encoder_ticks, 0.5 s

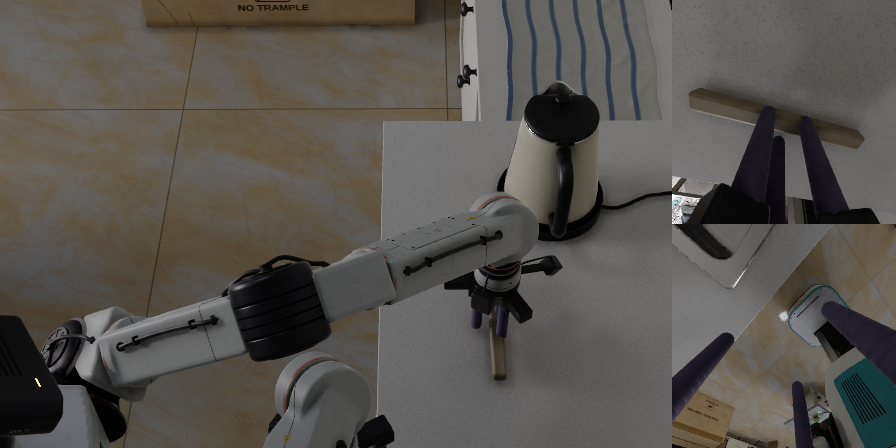R joints 138 21 80 101 100 110 -139, 434 30 1130, 0 0 -100, 0 -100 0, 116. L joints 130 -12 -42 82 64 -79 11, 658 420 933, 0 0 -100, 51 -86 0, 33. Torso joints 630. Camera 526 -566 2427, -7 62 -78, 100 4 -5
3618,2286,2956,3199,3180,3299,463,116,3531,1915,1570,2982,2778,1146,2170,33,630

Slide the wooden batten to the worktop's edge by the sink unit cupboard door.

3618,2286,2956,3198,3180,3299,463,116,3573,1938,1523,3094,2764,1187,2040,23,630
